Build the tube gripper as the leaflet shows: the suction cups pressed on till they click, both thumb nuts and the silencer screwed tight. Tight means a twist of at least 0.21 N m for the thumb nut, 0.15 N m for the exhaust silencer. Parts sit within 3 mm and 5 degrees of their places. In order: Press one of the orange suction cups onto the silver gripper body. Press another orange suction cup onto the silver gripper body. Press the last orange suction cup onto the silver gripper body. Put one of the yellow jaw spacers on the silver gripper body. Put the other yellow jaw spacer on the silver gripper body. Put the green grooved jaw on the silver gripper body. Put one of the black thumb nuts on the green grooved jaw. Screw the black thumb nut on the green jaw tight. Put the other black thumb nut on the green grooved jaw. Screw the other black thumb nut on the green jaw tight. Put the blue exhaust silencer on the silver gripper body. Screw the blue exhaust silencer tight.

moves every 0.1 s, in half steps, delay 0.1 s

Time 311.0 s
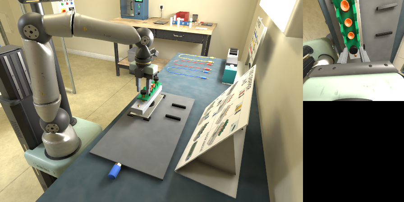C532 R496603430500600499593499463036e407535413

R500500500500392500500
R500500500500394500500
R500500500500394500500
R500500500500392500500
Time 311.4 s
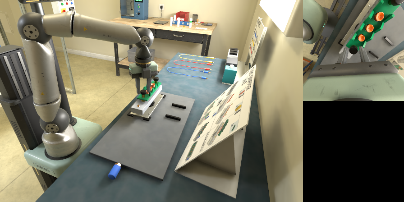C532 R496603430500600500590500544036e407535413

R500500500500392500500
R500500500500392500500
R500500500500392500500
R500500500500394500500
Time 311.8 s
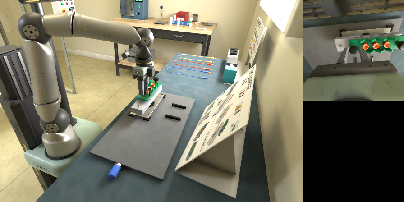C532 R496603430500600500528500596036e407535413

R500500500500394500500
R500500500500392500500
R500500500500392500500
R500500500500392500500
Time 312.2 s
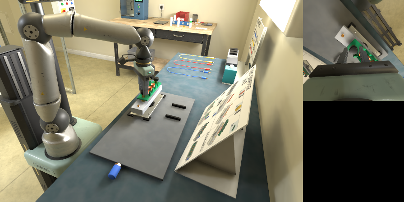C532 R496603430500600500457500591036e407535413

R500500500498392499500
R500500500498392499500
R500500500500392500500
R500500500500394500500
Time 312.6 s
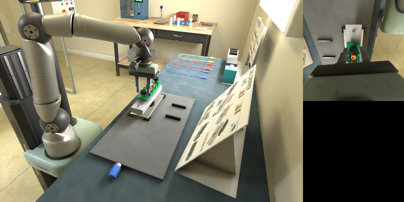C532 R496603430500600500402500519036e407535413

R500500500500394500500
R500500500500392500500
R500500500500392500500
R500500500500392500500
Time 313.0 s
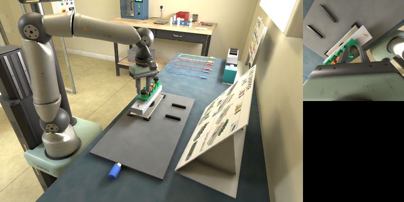C532 R496603430500600500420500440036e407535413

R500500500500392500500
R500500500500400500500
R500500500500440500500
R500500500500480500500
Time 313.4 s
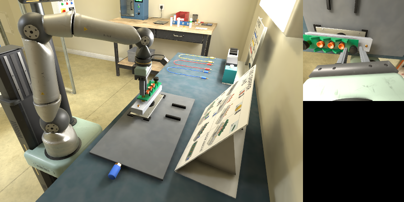C532 R496603430500600500488500401036e407535413

hold
R500500500500500500478
hold
hold
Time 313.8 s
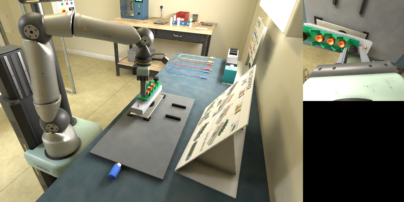C532 R496603430500600500498500400034e407535413

hold
R500500500500508500500
R500500500500548500500
R500500500500588500500
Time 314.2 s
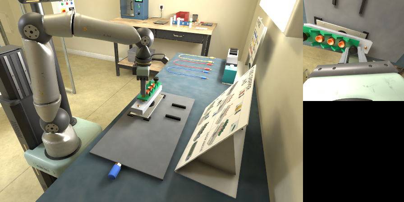C532 R496603430500600500495500400026e407535413

R500500500500604500500
R500500500500606500500
R500500500500608500500
R500500500500608500500
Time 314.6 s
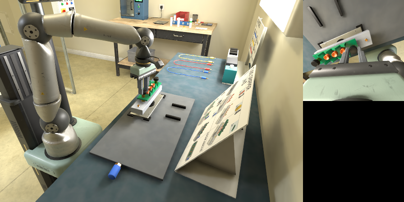C532 R496603430500600500429500430026e407535413

R500500500500608500500
R500500500500608500500
R500500500500606500500
R500500500500606500500
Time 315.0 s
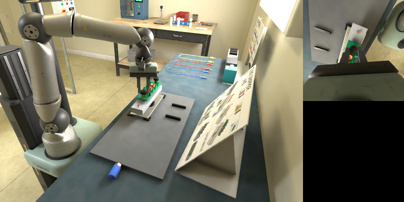C532 R496603430500600500400500506026e407535413

R500500500500608500500
R500500500500608500500
R500500500500608500500
R500500500500608500500
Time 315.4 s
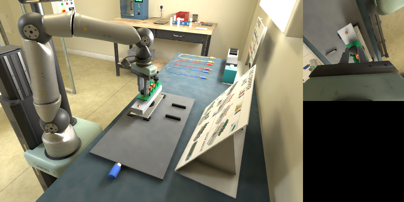C532 R496603430500600500437500578026e407535413

R500500500500608500500
R500500500500608500500
R500500500500608500500
R500500500500606500500
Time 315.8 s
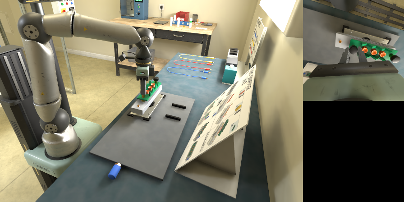C532 R496603430500600500515500599026e407535413

R500500500500606500500
R500500500500608500500
R500500500500608500500
R500500500500608500500
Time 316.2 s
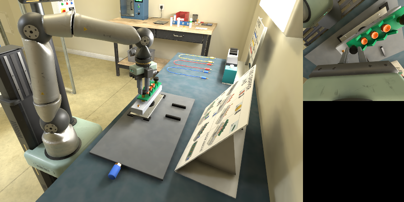C532 R496603430500600500583500555026e407535413

R500500500500608500500
R500500500500608500500
R500500500500608500500
R500500500500608500500
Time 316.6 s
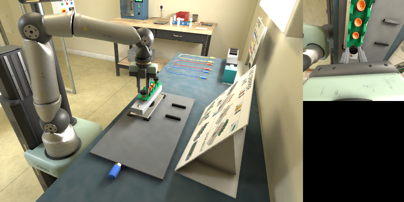C532 R496603430500600500599500486026e407535413

R500500500500606500500
R500500500500600500500
R500500500500562500500
R500500500500520500500
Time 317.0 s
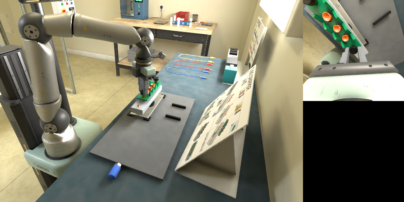C532 R496604430500600500549500413026e407535413

hold
hold
R500500500500500500510
hold
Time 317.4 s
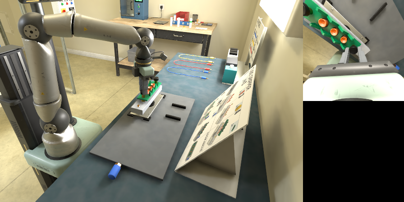C532 R496604430500600500541500409026e407535413

hold
hold
R500500500500476500500
R500500500500432500500
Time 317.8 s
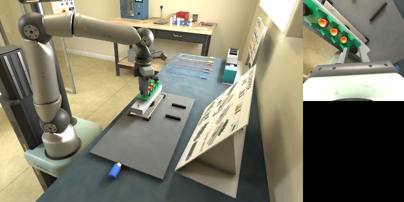C532 R496604430500600500544500410036e407535413

R500500500500402500500
R500500500500394500500
R500500500500392500500
R500500500500392500500
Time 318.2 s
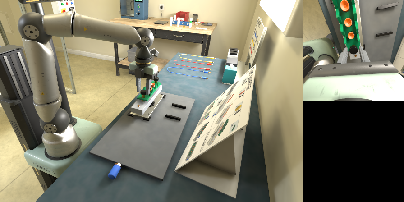C532 R496604430500600500588500453036e407535413

R500500500500392500500
R500500500500392500500
R500500500500394500500
R500500500500392500500
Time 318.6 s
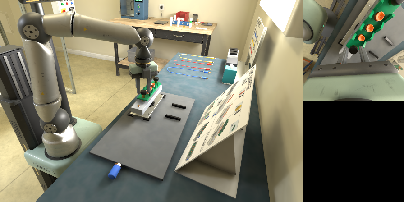C532 R496604430500600500590500544036e407535413

R500500500500392500500
R500500500500394500500
R500500500500394500500
R500500500499392502500
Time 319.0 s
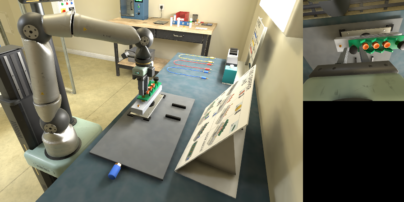C532 R496604430500600500529500596036e407535413

R500500500499392502500
R500500500500392500500
R500500500500392500500
R500500500500394500500
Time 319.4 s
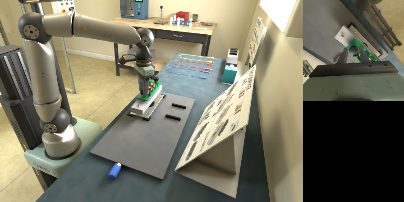C532 R496603430500600500457500590036e407535413

R500500500500394500500
R500500500500392500500
R500500500500392500500
R500500500500394500500
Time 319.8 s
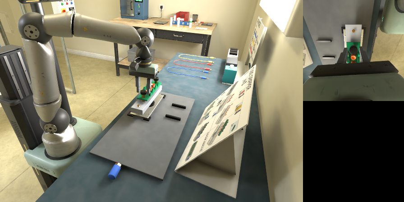C532 R496604430500600500402500519036e407535413

R500500500500394500500
R500500500500392500500
R500500500500392500500
R500500500500392500500
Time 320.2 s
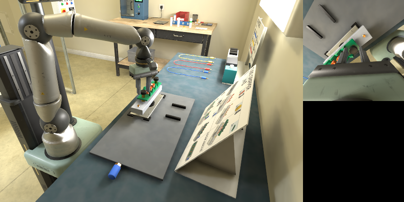C532 R496603430500600500420500441036e408535413

R500500500500392500500
R500500500500392500500
R500500500500418500500
R500500500500462500500
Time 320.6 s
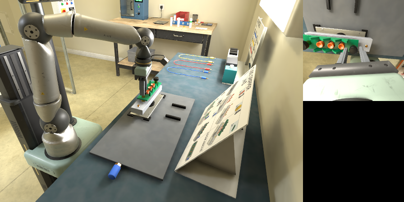C532 R496603430500600499487499401036e408535413

hold
hold
R500500500501500498478
hold
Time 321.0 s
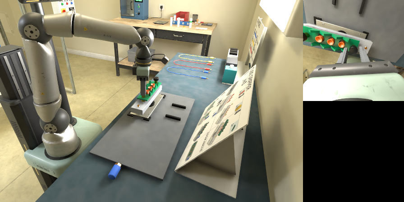C532 R496603430500600499497499400036e407535413

hold
hold
hold
hold
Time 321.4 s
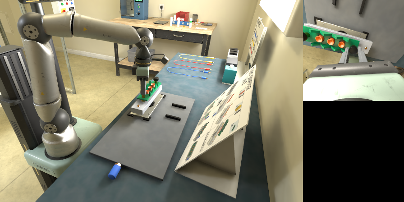C532 R496604430500600500497500400026e407535413

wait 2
R500500500500526500500
R500500500500570500500
R500500500502598501500
R500500500502606501500
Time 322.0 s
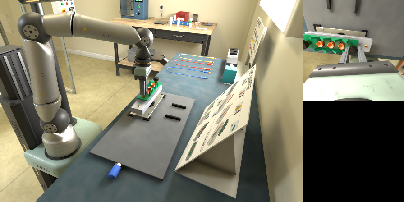C532 R496604430500600500472500404026e407535413

R500500500500608500500
R500500500500608500500
R500500500500608500500
R500500500500608500500
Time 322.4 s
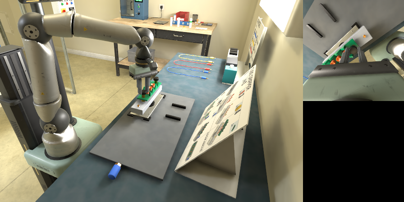C532 R496604430500600500410500456026e407535413

R500500500500608500500
R500500500500606500500
R500500500500606500500
R500500500500608500500
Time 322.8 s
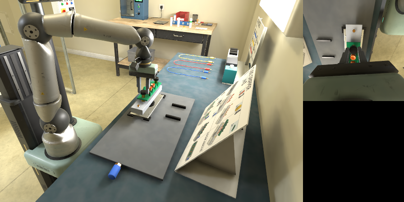C532 R496604430500600500404500527026e407535413

R500500500500608500500
R500500500500608500500
R500500500500608500500
R500500500500608500500
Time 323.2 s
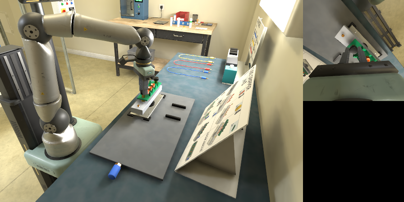C532 R496604430500600500455500589026e407535413

R500500500500608500500
R500500500500606500500
R500500500500608500500
R500500500500608500500
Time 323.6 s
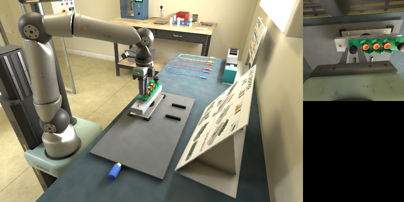C532 R496604430500600500536500593026e407535413

R500500500500608500500
R500500500500608500500
R500500500500606500500
R500500500500608500500
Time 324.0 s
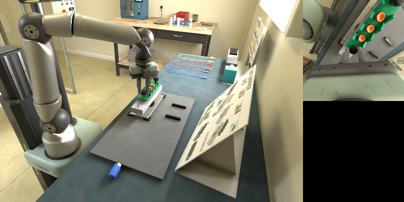C532 R496604430500600500597500526026e407535413

R500500500500608500500
R500500500500606500500
R500500500500608500500
R500500500500608500500
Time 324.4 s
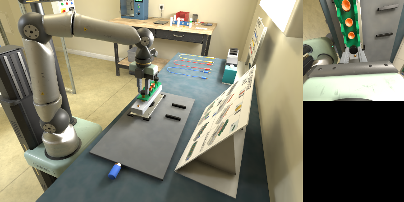C532 R496604430500600500590500456026e407535413

R500500500500582500500
R500500500500538500500
R500500500500510500500
hold
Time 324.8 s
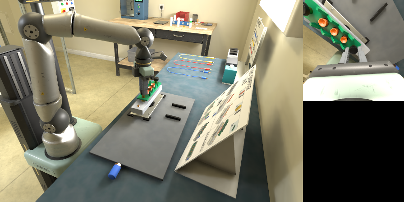C532 R496604430500600500541500409026e407535413

hold
R500500500500500500510
hold
hold
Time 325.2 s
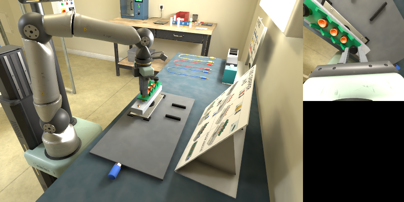C532 R496604430500600500540500409028e407535413

hold
R500500500500474500500
R500500500500430500500
R500500500500402500500
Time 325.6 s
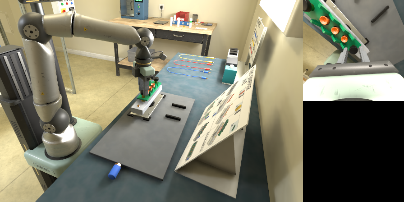C532 R496604430500600500554500416036e407535413

R500500500500394500500
R500500500500392500500
R500500500500392500500
R500500500500394500500
